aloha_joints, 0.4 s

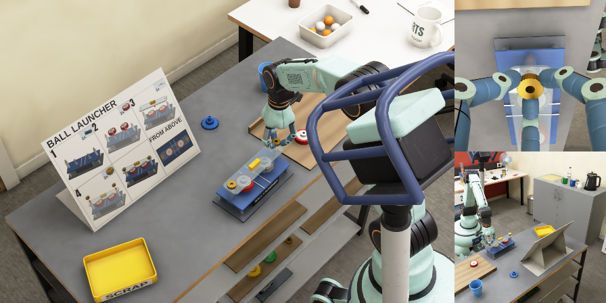R joints 28 11 105 7 54 -167, 386 -200 125, 0 1 -100, -72 70 1, 21, tips 0 -19 146, 16 9 146, -16 9 145. Torso joints 149. Base. Camera -67 864 1367, 34 -58 -75, -87 -49 -2
[0.484, 0.188, 1.841, 0.121, 0.946, -2.917, 0.15, 0.000, -0.019, 0.146, 0.016, 0.009, 0.146, -0.016, 0.009, 0.145, 0.149, 0.000, 0.000, 0.000]

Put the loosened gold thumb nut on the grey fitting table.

[0.423, 0.203, 1.748, 0.103, 1.016, -2.712, 0.04, 0.000, -0.009, 0.142, 0.005, 0.002, 0.139, -0.004, 0.002, 0.139, 0.149, 0.000, 0.000, 0.000]
